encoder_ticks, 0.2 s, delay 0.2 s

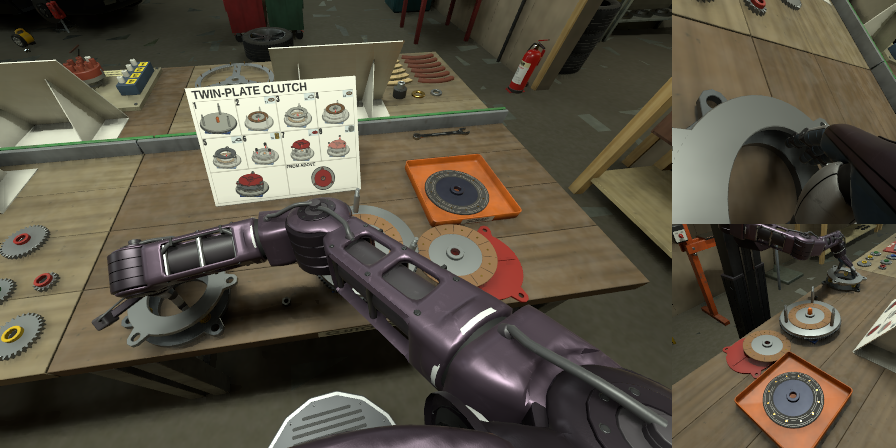R joints 70 -16 -96 73 46 -74 64, 419 246 901, -13 -14 -98, 85 50 -18, 81, tips 12 -7 104, 24 98 100, -1 99 103, -9 100 98, -32 103 71. Torso joints 718. Base. Head -13 52. Camera 125 -16 1432, 60 -14 -79, -23 -97 0
2846,1867,959,2879,2574,1203,2775,81,12,-7,104,24,98,100,-1,99,103,-9,100,98,-32,103,71,718,0,0,2048,1897,2639

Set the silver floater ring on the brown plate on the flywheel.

2849,1846,956,2844,2599,1185,2744,81,1,-22,96,20,104,96,10,113,98,-15,101,98,-32,103,71,718,0,0,2048,1897,2639
